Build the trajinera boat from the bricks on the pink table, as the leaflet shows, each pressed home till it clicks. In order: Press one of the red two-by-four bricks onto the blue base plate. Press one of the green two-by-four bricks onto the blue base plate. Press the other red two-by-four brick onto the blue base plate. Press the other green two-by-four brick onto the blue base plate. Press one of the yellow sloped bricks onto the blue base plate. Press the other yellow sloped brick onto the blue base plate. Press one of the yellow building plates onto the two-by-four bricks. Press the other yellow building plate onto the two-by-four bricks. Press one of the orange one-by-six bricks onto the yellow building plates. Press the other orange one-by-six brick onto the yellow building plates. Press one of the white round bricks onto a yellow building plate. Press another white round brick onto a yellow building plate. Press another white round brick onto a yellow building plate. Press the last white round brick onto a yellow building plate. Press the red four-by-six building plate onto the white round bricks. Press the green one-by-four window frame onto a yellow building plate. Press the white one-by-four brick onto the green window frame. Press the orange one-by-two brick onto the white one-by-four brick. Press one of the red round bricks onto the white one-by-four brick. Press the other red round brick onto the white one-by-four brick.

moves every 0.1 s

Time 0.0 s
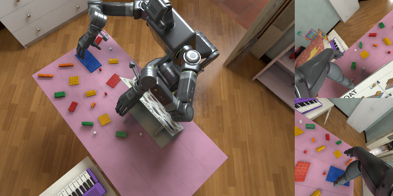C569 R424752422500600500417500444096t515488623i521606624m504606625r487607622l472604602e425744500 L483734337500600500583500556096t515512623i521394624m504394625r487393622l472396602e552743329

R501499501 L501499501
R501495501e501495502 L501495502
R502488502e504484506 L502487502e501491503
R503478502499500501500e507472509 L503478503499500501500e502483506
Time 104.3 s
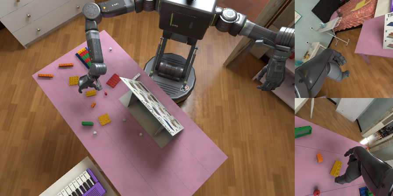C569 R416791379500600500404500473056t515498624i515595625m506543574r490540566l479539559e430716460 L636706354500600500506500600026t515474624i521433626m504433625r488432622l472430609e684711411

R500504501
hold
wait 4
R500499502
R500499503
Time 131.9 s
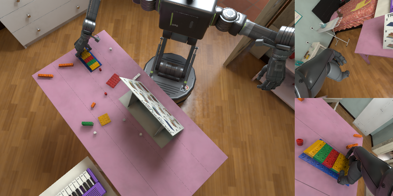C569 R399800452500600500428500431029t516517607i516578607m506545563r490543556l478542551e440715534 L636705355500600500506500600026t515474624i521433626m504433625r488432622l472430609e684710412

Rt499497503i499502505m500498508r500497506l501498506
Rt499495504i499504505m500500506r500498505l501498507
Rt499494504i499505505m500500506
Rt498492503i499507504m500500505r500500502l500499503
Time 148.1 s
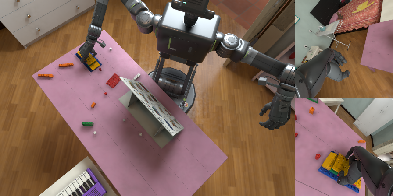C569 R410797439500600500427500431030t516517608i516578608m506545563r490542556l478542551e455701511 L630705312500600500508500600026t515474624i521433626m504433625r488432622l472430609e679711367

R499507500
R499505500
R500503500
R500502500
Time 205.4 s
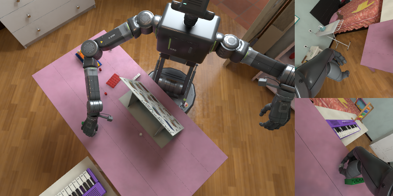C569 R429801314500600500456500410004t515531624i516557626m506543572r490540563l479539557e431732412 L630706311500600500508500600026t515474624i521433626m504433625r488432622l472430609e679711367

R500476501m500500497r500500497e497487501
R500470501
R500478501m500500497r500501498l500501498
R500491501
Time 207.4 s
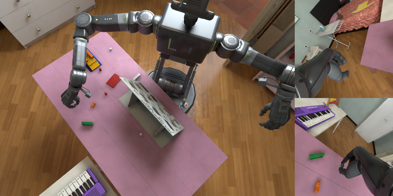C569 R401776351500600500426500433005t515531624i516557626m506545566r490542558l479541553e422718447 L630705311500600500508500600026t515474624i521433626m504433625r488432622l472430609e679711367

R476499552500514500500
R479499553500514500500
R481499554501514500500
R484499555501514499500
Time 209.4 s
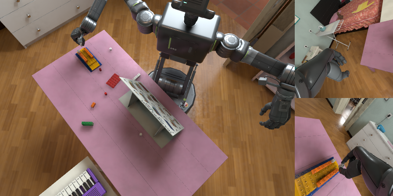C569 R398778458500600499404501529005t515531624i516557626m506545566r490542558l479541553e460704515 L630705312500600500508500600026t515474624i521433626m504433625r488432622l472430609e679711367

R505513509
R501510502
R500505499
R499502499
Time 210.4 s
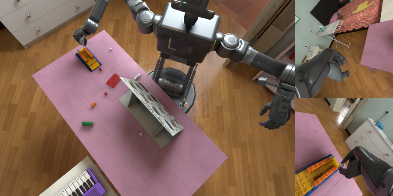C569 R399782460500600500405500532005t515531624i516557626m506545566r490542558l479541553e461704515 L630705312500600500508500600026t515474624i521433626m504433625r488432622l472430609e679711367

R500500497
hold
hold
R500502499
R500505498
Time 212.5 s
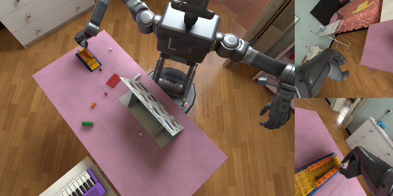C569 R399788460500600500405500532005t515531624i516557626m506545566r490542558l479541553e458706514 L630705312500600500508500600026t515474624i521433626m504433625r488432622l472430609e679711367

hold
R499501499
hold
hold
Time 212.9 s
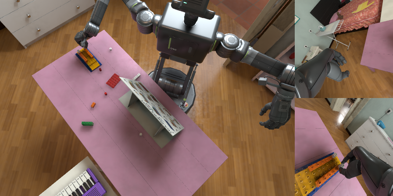C569 R399789460500600500405500532005t515531624i516557626m506545566r490542558l479541553e458706514 L630705312500600500508500600026t515474624i521433626m504433625r488432622l472430609e679711367

hold
R499499498
R499498498
hold
R500500499
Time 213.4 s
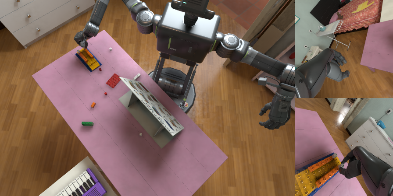C569 R398788460500600500405500532005t515531624i516557626m506545566r490542558l479541553e458706514 L630705312500600500508500600026t515474624i521433626m504433625r488432622l472430609e679711367

R500501499
hold
hold
hold
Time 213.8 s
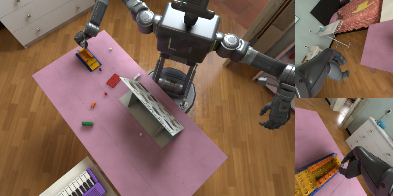C569 R398789460500600500405500532005t515531624i516557626m506545566r490542558l479541553e458706514 L630705312500600500508500600026t515474624i521433626m504433625r488432622l472430609e679711367

Rt502508498i501494498
Rt502511497i501491497m500500499r499501499l500501499
R500499500t502512497m500500498
Ri502490497r500501498l500501499
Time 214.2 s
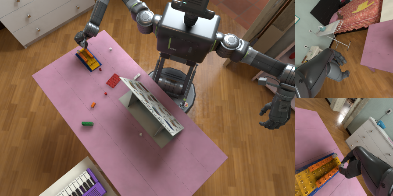C569 R398788460500600500405500532004t516531624i516557626m506545564r490542557l478542552e458706514 L630705312500600500508500600026t515474624i521433626m504433625r488432622l472430609e679711367

R500499500m500500498l500500499
hold
R500500499
R500501499
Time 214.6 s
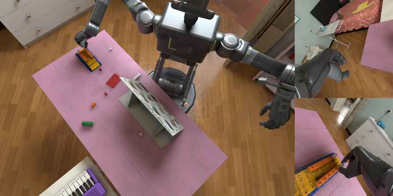C569 R399788460500600500405500532004t516532624i516558626m506545563r490543556l478542551e458706514 L630705312500600500508500600026t515474624i521433626m504433625r488432622l472430609e679711367

R500502499
R500503500
R500504500
R500504500
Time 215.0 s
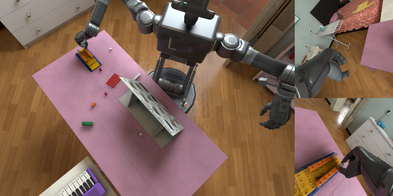C569 R399789460500600500405500532004t516532624i516558626m506545563r490543556l478542551e458706514 L630705312500600500508500600026t515474624i521433626m504433625r488432622l472430609e679711367

hold
R499501499
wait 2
R499502499t501514496i502484494
R499503499t501515495i502483493
R499504500
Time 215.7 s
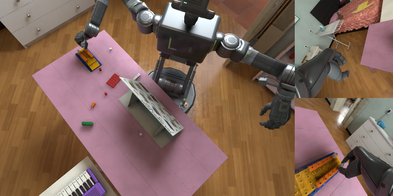C569 R398790460500600500405500532004t516532624i516556626m506545563r490543556l478542551e457706513 L630705312499600500508500600026t515474624i521433626m504433625r488432622l472430609e679711367

R499505500i503484494
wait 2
R499503499t501513496i502489496
R499501499t500504499i500496499
R499501499500500499500t500499500i499500500
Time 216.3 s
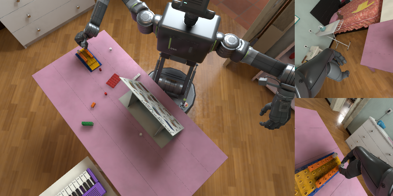C569 R398790460500600500405500532005t516530624i516556626m506545563r490543556l478542551e457706513 L630705312500600500508500600026t515474624i521433626m504433625r488432622l472430609e679711367

Rt500499500i500501500
Rt500498500i500502500
Rt500498500i500502500
Rt500495500i499508500m500500502r500499501l500499501
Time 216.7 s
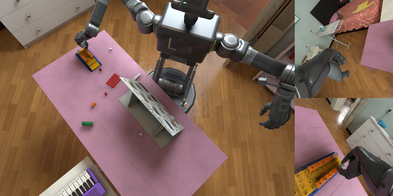C569 R398790460501600500405501532009t515527624i516559626m506545563r490543556l478541551e457706513 L630705312500600500508500600026t515474624i521433626m504433625r488432622l472430609e679711367

Rt500492500i499512500m500501504r500497503l500499504
Rt500495500m500500505r500498506l500499503
Rt500499500m500498507r500499504l501499505
R500497499t500502500m500499506r500500503l501499504
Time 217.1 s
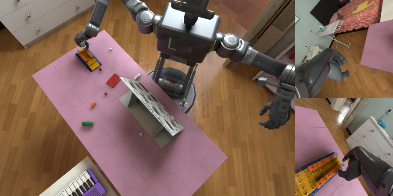C569 R398790460501600500405501532020t515522624i515570626m506544570r490540561l478540556e457706513 L630705312500600500508500600026t515474624i521433626m504433625r488432622l472430609e679711367

R500490499m500500502r500500502l501499504e505500504
R499482497500499500500m500500502r500500502l500500502
R495475484500493500500m500500502r500500502l500500502
R490473470500487500500r500500502
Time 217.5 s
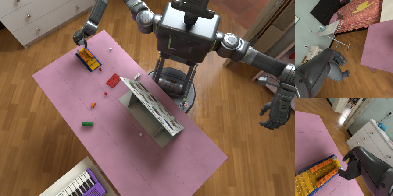C569 R397783457500600499404501526018t516523624i515570626m506544573r490540564l478539559e458705514 L630705312500600500508500600026t515474624i521433626m504433625r488432622l472430609e679711367

R486480456500481500500r500500502
R486489448500478500500m500500501e476504482
R488496443500476500500e472507477
R491498443500476501500e473507476
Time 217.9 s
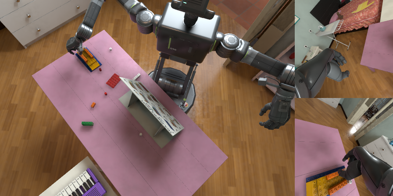C569 R392779436501600500400501496018t516523624i515570626m507544574r490540566l479539560e449705507 L630705311500600500508500600026t515474624i521433626m504433625r488432622l472430609e679711367

R495499443500476500500e474506475
R498499443500477500500e475507474
R502500442499477500500
R505500442499477501500
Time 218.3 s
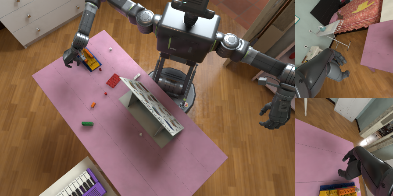C569 R392779413501600500406501465018t516523624i515570626m507544574r490540566l479539560e439708496 L630705312500600500508500600026t515474624i521433626m504433625r488432622l472430609e679710368

R508499444500477501500
R510499444500477500500
R514499444500476500500
R516500446499477500500
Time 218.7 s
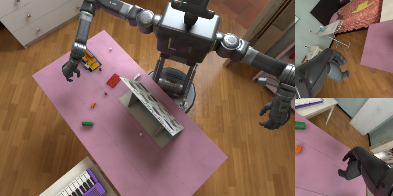C569 R396779391500600501423501436018t516523624i515570626m507544574r490540566l479539560e431711483 L630705311500600500508500600026t515474624i521433626m504433625r488432622l472430609e679710368

R519499447499477500500
R522499448499477500500
R525499449500477500500
R528499450500477500500
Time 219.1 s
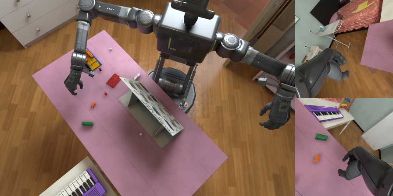C569 R405779370501600501447501415018t516523624i515570626m507544574r490540566l479539560e425714470 L630705311500600500508500600026t515474624i521433626m504433625r488432622l472430609e679710368

R530499451500477500500
R532499453499477500500
R535499455499477500500
R537499457499477500500e497506463
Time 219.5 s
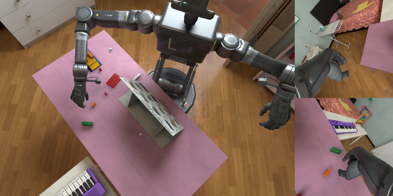C569 R418779352500600500476500403018t516523624i515570626m507544574r490540566l479539560e422718455 L630705311500600500508500600026t515474624i521433626m504433625r488432622l472430609e679710368

R539499460500477500500e498502461
R541499462500477500500e500503461
R543499464499477500500e502505461
R545499465499477500500
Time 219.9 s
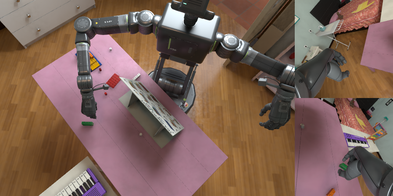C569 R435779336500600500508500400018t516523624i515570626m507544574r490540566l479539560e422719439 L630706311500600500508500600026t515474624i521433626m504433625r488432622l472430609e679711367

R546499468499476500500
R548499470500476500500
R549500473500477500500
R551499475500477500500
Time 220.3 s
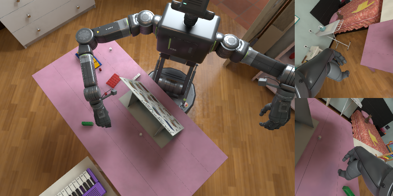C569 R454779324500600500540500408018t516523624i515570626m507544574r490540566l479539560e426722423 L630706311500600500508500600026t515474624i521433626m504433625r488432622l472430609e679711367

R552499478500476500500e515505461
R553498480499476499500e517504461
R553498482499476499500e520505462
R553499485500476500500e522506463
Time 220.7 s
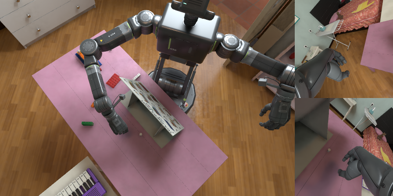C569 R476779316500600500568500427018t516523624i515570626m507544574r490540566l479539560e432724407 L630706311500600500508500600026t515474624i521433626m504433625r488432622l472430609e679711367

R553499488500477500500e524506464
R550500491500478500500e524507468
R542501494499481500500e521505474
R533504497499485499500
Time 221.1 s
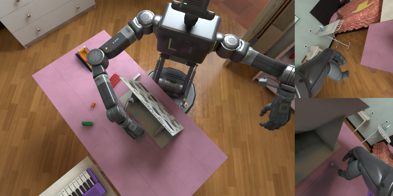C569 R495780312500600500586500449018t516523624i515570626m507544574r490540566l479539560e442727394 L630706311500600500508500600026t515474624i521433626m504433625r488432622l472430609e679711367

R521505499500490499500
R512505500500495500500
R505504500500498500500
R502502501
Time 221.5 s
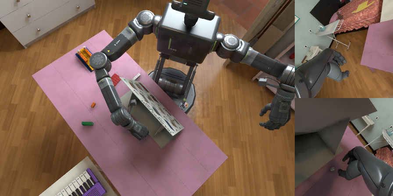C569 R499782312500600500590500456018t516523624i515570626m507544574r490540566l479539560e445728390 L630706311500600500508500600026t515474624i521433626m504433625r488432622l472430609e679711367

hold
hold
R499499501
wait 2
R499499503
hold
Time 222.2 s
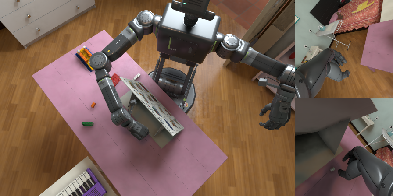C569 R499782312500600500590500456018t516523624i515570626m507544574r490540566l479539560e445729391 L630706311500600500508500600026t515474624i521433626m504433625r488432622l472430609e679711367

hold
hold
hold
Re499488498
Re499477496
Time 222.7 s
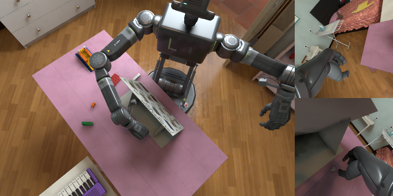C569 R499782312500600500590500456018t516523624i515570626m507544574r490540566l479539560e445727391 L630706311500600500508500600026t515474624i521433626m504433625r488432622l472430609e679711367

R499498501e500471495
Re501472495
Re503472495
Re505473494
